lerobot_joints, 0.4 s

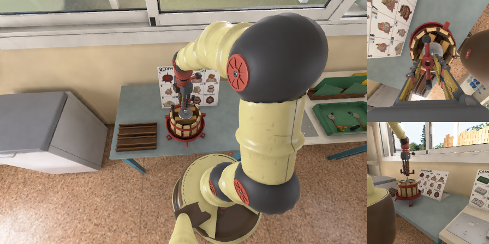R joints 2 -7 33 107 1 46 -101, 473 -11 1040, 1 1 -100, -99 -16 -1, 36. Torso joints 234. Base. Camera 35 167 1706, 44 -18 -88, -38 -93 0
{"j1.pos": 1.8, "j2.pos": -7.3, "j3.pos": 33.1, "j4.pos": 107.1, "j5.pos": 0.7, "j6.pos": 46.4, "j7.pos": -101.3, "grip.pos": 27, "t1.pos": 233.8, "forward.pos": 0.0, "left.pos": 0.0, "turn_left.pos": 0.0}

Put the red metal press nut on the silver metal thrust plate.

{"j1.pos": 2.7, "j2.pos": -9.2, "j3.pos": 33.1, "j4.pos": 109.1, "j5.pos": 0.2, "j6.pos": 46.9, "j7.pos": -104.4, "grip.pos": 0, "t1.pos": 233.9, "forward.pos": 0.0, "left.pos": -0.1, "turn_left.pos": 0.0}
